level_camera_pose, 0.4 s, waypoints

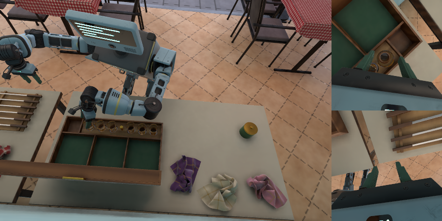R -701 819 641, 0 100 0, -100 0 5, 50. L -397 901 437, -36 91 -22, -53 0 85, 68. Base. Camera 1022, 5 86 50, 100 -6 0
R325705410500600500400500505050 L401725359464591478447500585068 B500500500

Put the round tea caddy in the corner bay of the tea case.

L413714359466591475440500580075
